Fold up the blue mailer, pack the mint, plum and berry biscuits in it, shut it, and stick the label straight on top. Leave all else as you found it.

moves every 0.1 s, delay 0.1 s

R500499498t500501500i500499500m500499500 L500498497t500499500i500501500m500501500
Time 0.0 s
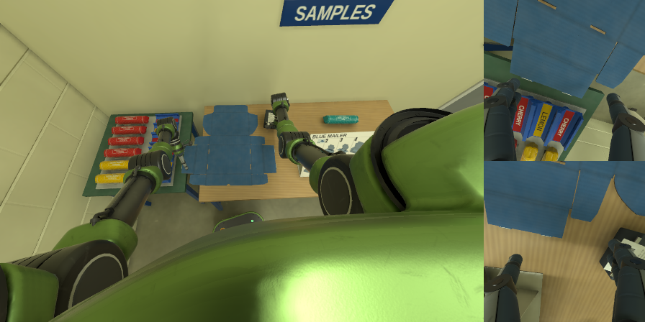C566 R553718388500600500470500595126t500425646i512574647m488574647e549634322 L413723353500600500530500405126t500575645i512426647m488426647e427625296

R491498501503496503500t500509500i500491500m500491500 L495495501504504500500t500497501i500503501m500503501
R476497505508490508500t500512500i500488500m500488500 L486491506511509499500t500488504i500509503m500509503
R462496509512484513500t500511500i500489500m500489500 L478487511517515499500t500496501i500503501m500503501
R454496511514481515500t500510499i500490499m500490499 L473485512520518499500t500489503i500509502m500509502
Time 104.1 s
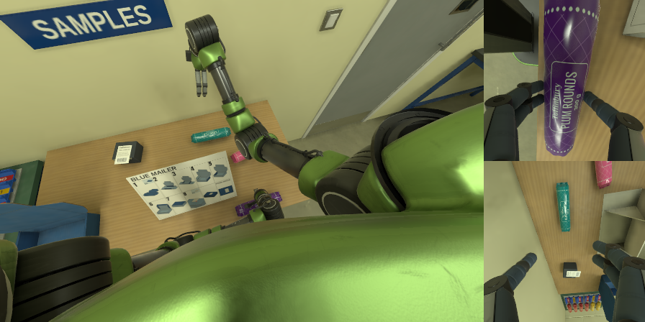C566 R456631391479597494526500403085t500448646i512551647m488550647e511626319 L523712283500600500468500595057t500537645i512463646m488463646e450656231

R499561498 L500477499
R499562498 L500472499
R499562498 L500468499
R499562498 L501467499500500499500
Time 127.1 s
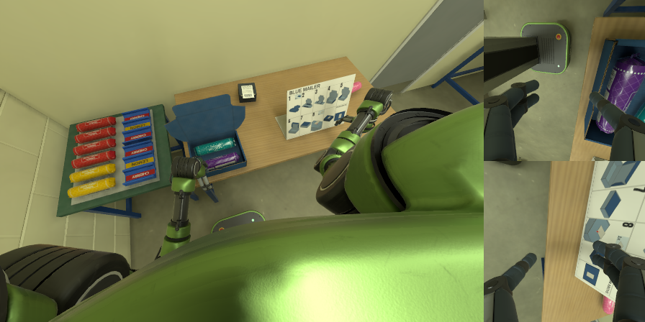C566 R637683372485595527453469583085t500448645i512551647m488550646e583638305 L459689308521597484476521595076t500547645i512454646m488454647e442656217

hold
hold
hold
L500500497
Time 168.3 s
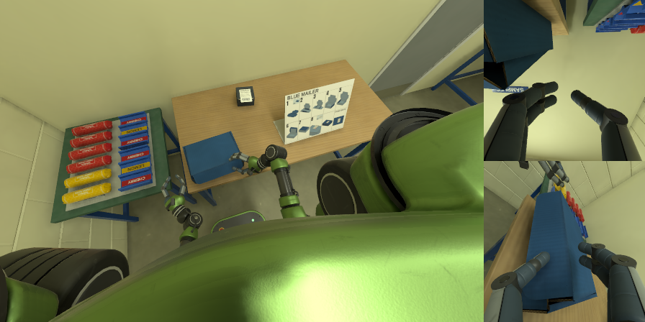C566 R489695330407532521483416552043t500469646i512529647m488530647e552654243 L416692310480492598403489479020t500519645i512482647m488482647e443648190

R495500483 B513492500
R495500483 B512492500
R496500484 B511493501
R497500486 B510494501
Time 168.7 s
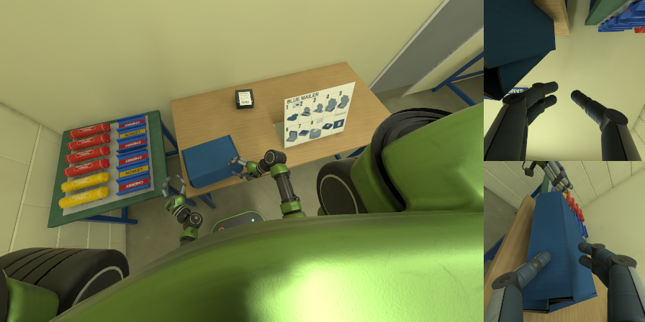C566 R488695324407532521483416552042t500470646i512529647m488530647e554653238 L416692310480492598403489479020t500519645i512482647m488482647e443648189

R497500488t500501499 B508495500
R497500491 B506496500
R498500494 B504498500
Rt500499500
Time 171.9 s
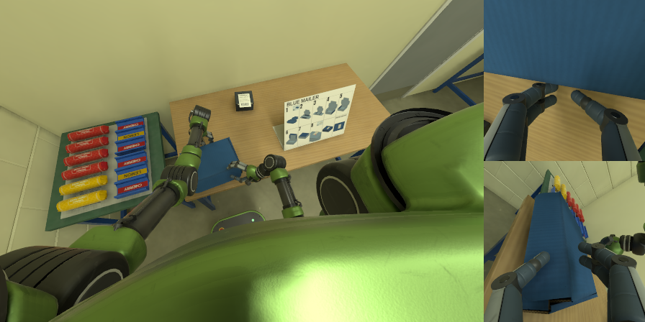C566 R487695320407532521483416552043t500469645i512529647m488530647e556652234 L448710371519598508409521464020t500519645i512482647m488482647e448635288

hold
L500500499
Rt500501500
R499500501501500500500
R498499503504500501500 L500499498
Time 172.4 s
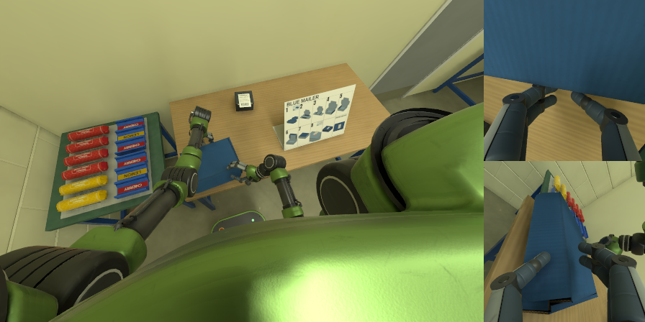C566 R487695320407532520483416552043t500470645i512529647m488530647e556652234 L448710371519598508409521464020t500519645i512482647m488482647e448635288

R498499505507500503500 L501499497
R497498506509500503500t500501501 L501499496
R497497506508501503500 L501500496
L501500496
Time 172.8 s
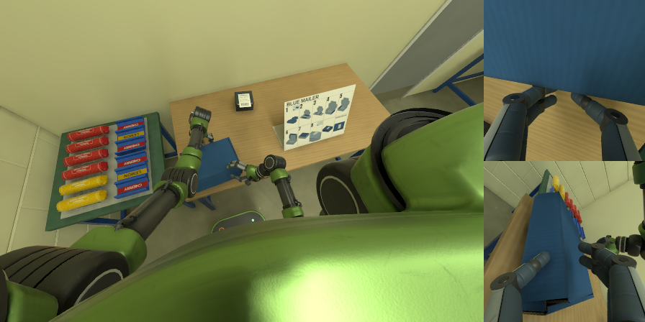C566 R486695321407528522485413546044t500468646i512529647m488530647e556652233 L449710370519598508409521464020t500519645i512482647m488482647e448636287

hold
Rt500505499 Li500499500
hold
Rt500506499
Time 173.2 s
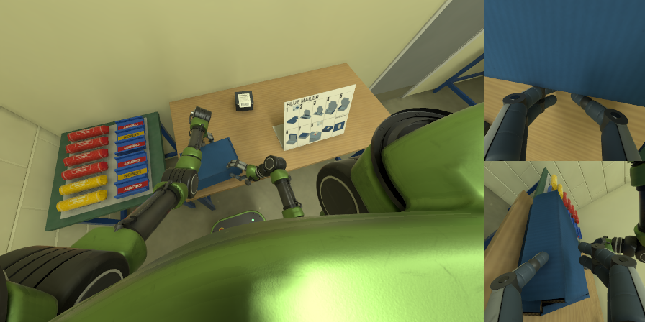C566 R486694321406527523486412545045t500467646i512529647m488530647e556652233 L449710370519598508409521464020t500519645i512483646m488482647e448636287

hold
R499497502502500501500
R499495502505500502500t500505499
R498492503507500503500
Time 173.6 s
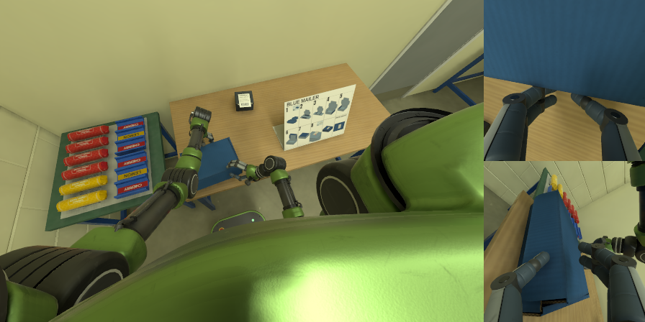C566 R486694321406526523486411544044t500469646i512529647m488530647e556652233 L449710370519598508409521464020t500519645i512482646m488482647e448636287

R498491503509500504500t500505499
R498491503509501503500
R499494503
R499496502 Li500498500
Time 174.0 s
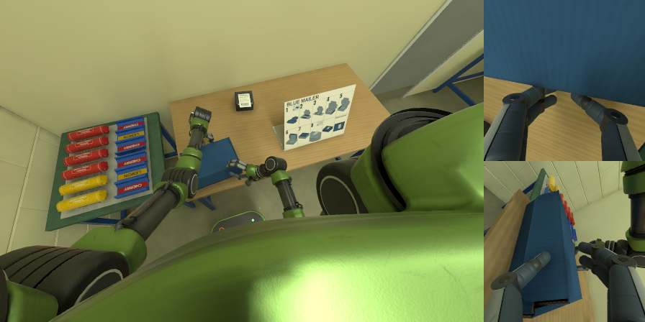C566 R486691322406521525489408537042t500470645i512529647m488530647e556651231 L449710370519598508409521464020t500519645i512482646m488482647e448636287

R499498502502500501500t500503500
hold
Rt500502500
Li500499501
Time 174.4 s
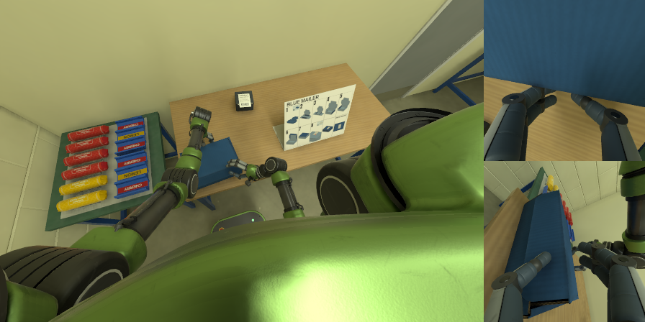C566 R486691322405521525489407536041t500471645i512529647m488530647e556651231 L449710370519598508409521464020t500519645i512482646m488482647e448636287

R499497502t500501500
R499493503502501501500
R498489504
R498487504503501501500t500501500
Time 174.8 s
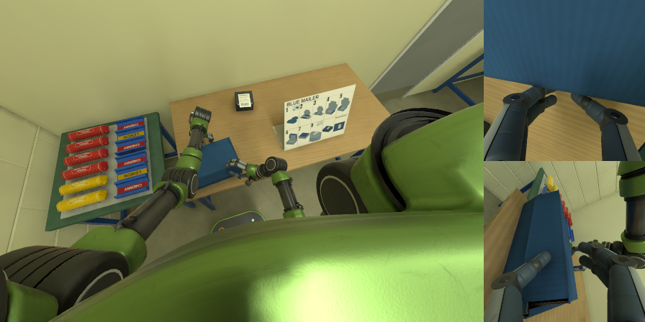C566 R486690323405520525490407535042t500470645i512529647m488530647e556651231 L449710370519598508409521464020t500519645i512482647m488482647e448636287

R498486505 L501500496
R498487505503500501500
R497487507503500501500
R496490508504500502500t500500501
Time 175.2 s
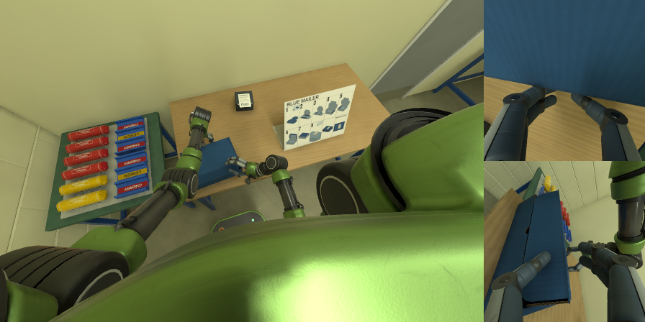C566 R485685324405519525490406533042t500470645i512529647m488530647e556651231 L449710370519598508409521464020t500519645i512482647m488482647e448636287

R496492508
R497495506503501501500 Li500499500
hold
hold
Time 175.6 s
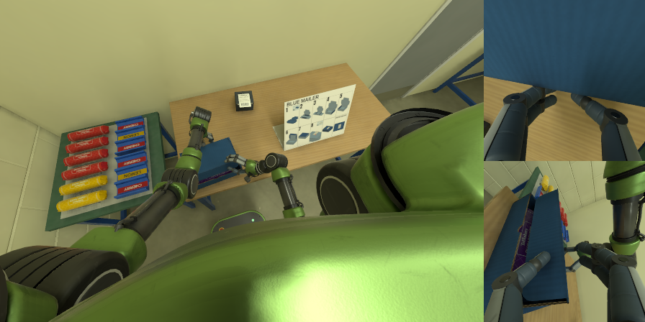C566 R485684325405518526491406531043t500469646i512529647m488530647e556651232 L449710370519598508409521464020t500519645i512482647m488482647e448636287

hold
R499505501497500499500
R499510500493500497500 Li500498499
R500515500490500496500t500499500
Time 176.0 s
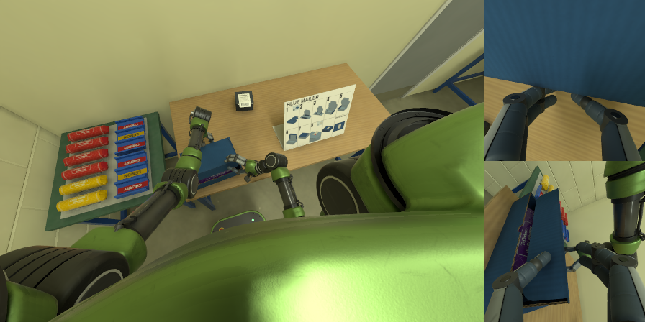C566 R485686325405521525489407536041t500471646i512529647m488530647e556652233 L449710370519598508409521463020t500519645i512482646m488482647e448636287

R500517499490501496500
R500517498491500496500
R500516498492500496500t500498499
R500511498 Li500499501
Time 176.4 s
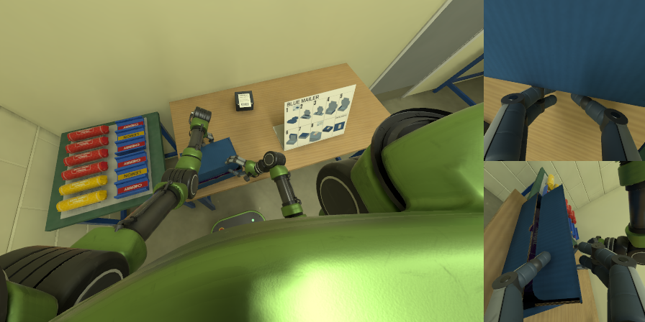C566 R485691325407528522485413546043t500470645i512529647m488530647e555653236 L449710370519598508409521464020t500519645i512482646m488482647e448636286

R500506499497500499500
Rt500499500
hold
hold
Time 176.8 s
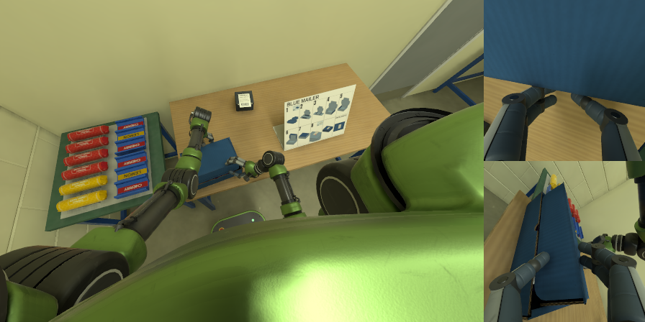C566 R485693325407529522485414548044t500469645i512529647m488530647e555653237 L449710370519598508409521464020t500519645i512482647m488482647e448636286

R500504500t500500501
R500510500500501499500t500497501i500503500m500502500
R502513500497500497500
R505512499494500495500t500495500i500505500m500504500
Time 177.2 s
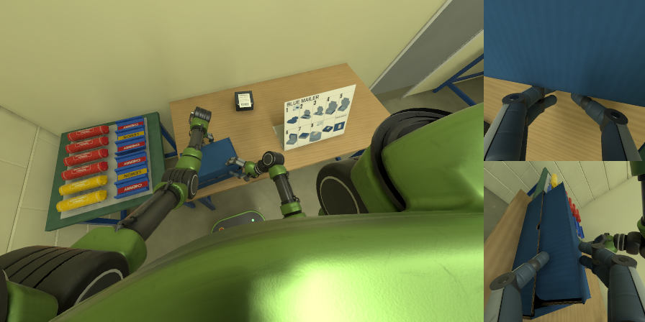C566 R485695325407530522484414549047t500467646i512531647m488531647e555653238 L449710370519598508409521464020t500519645i512482647m488482647e448636286

R506512499492500494500t500495500i500504500m500504500
R507513498492500493500t500493500i500504500m500504500
R506517497495501494500t500488501i500504500m500503500
R506520496t500485501
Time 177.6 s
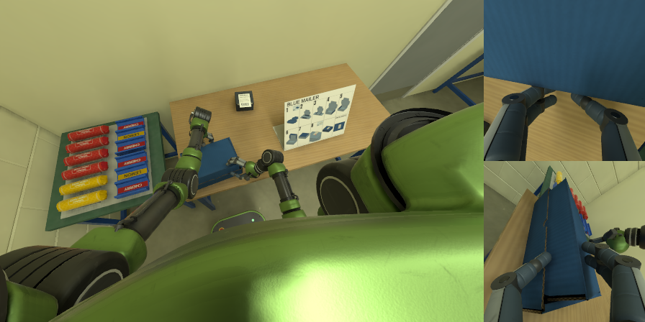C566 R487698324409537518479420556046t500474644i512535647m488539647e555654241 L449710370519598508409521464020t500519645i512481647m488482647e448636287

R505524496501502497500t500477502i500504500m500501500 Li500501500
R504527497503502498500t500471502
R504529499505502499500t500463503
R504532500506502499500t500455503m500496500
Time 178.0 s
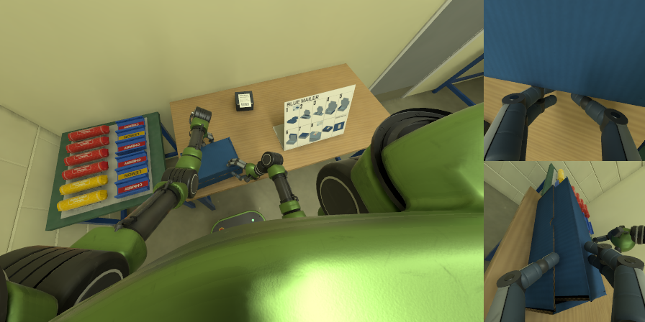C566 R487702324409535521481418553037t500488638i512539646m488545647e555654241 L449710371519598509409521463021t500519645i512480647m488482647e448636289

R504534502507501499500t500447504i500501500m500494500
R501499503499500500500t500448506i500494500m500485499 L501501502500500500500i500502499
R501496504t500444507m500482499 Li500503499
Rt500465504m500481499 Li500503499
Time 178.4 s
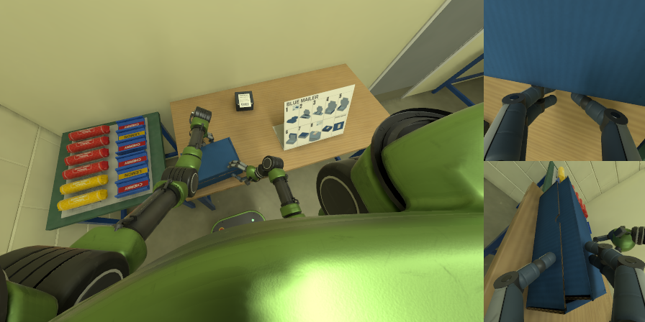C566 R487703324409534522481417553070t500449645i512536647m488537646e555653239 L449710371519598509410521463020t500519645i512482647m488482647e448636288

Rt500511501m500487499
Rt500523501m500491499 Li500500499
Rt500521500 Li500499500
Rm500495499
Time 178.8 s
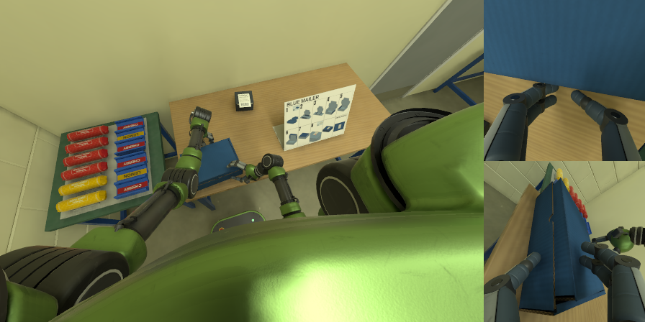C566 R487702323408534521481417553053t500461646i512533647m488529646e555653238 L449710370519598509409521463019t500519645i512483646m488482647e448636287

R500499498t500499500i500506500m500502500 L500500499
R500492495503500501500m500505500
R499483491506500502500t500495500m500507500
R498475492508500503500m500508500
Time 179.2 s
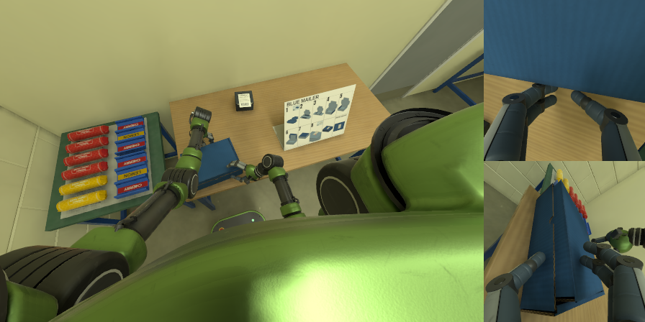C566 R487700322408533522482416551058t500461646i512538647m488533646e556653235 L449710370519598509409521463020t500519645i512482646m488482647e448636286

R498474496507500503500
R498481500505500502500m500504500
R499490501
hold
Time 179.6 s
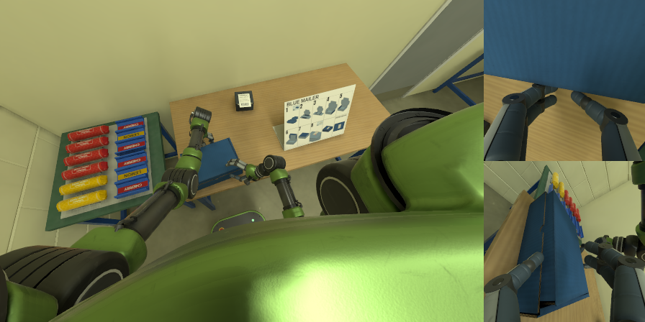C566 R486693322407529524484412545062t500459646i512539647m488538646e557652233 L449710370519598509409521463020t500519645i512482646m488482647e448636287

hold
hold
hold
hold
R500499498
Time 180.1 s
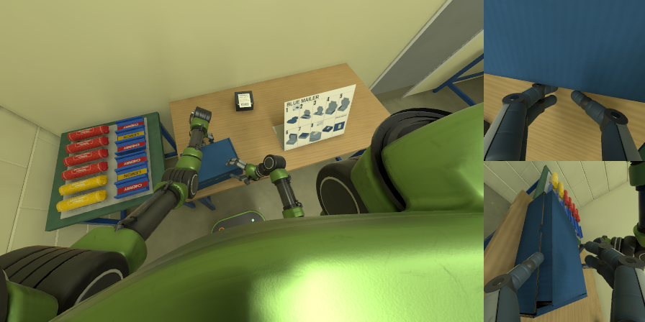C566 R486692322407529524484412545062t500459646i512539647m488539646e557652233 L449710370519598509409521463020t500519645i512482646m488482647e448636287

R500499497
hold
hold
hold
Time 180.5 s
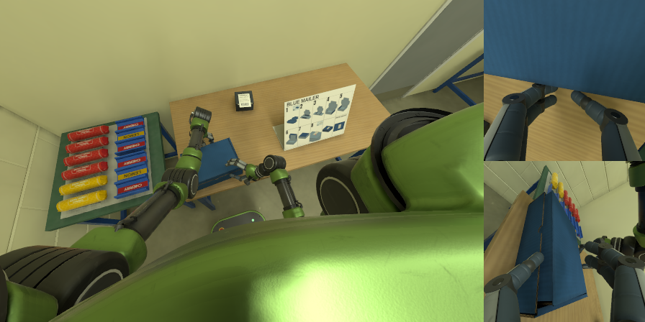C566 R486692321407529524484412545062t500459646i512539647m488539646e557651232 L449710370519598509409521463020t500519645i512482646m488482647e448636287

R502508500495500497500
R504516502489500494500
R506523503485500492500
R507523503485500491500
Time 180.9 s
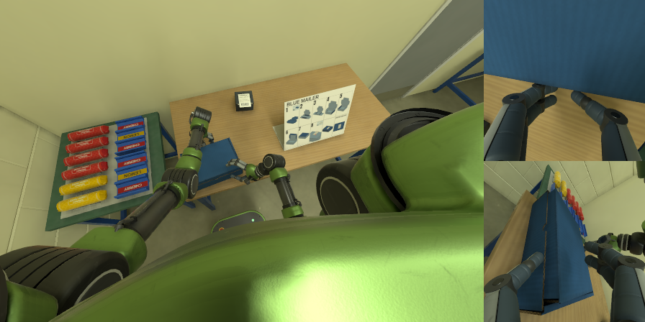C566 R487697322409536521480418554062t500459646i512539647m488539646e555653236 L449710370519598509409521463020t500519645i512482646m488482647e448636287

R505516502490500493500
R503508500
R501502499498500499500
hold
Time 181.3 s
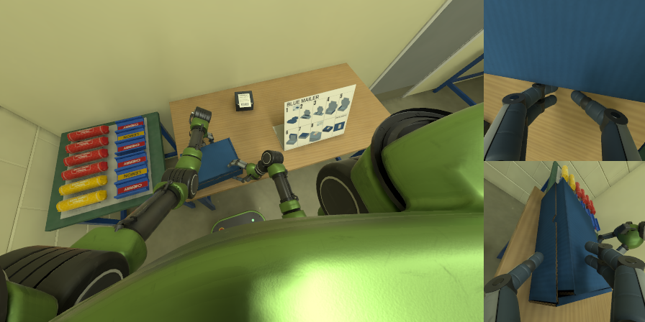C566 R489701322411543517475425561062t500459646i512539647m488539646e554654240 L449710370519598509409521463020t500519645i512482646m488482647e448636287

hold
R500500499
R500502499502500500500
R500504499503500501500
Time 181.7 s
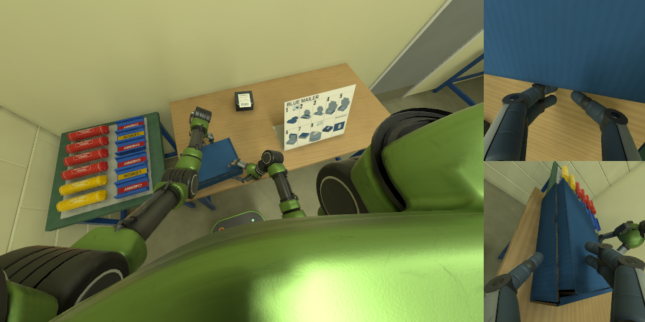C566 R489701322411543517476424561062t500459646i512539647m488539646e554654240 L449710370519598509409521463020t500519645i512482646m488482647e448636287

R500506498503500501500
R500506498503500501500
R500506498503500501500
R500507499504500501500
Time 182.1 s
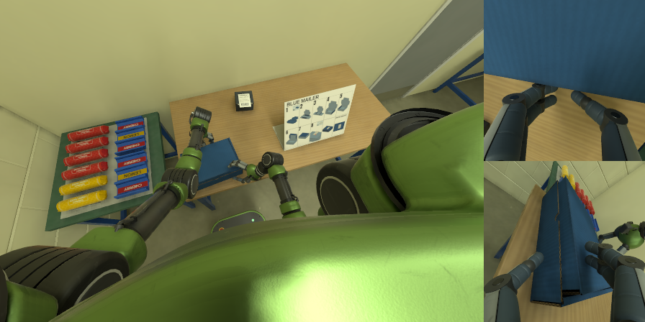C566 R489703322411541519477422558063t500459646i512539647m488540646e555653239 L449710370519598509409521463020t500519645i512482646m488482647e448636287

R500507499504500501500
R499507499503500501500
R499507499503500501500m500497501
R499507499503500501500m500496501
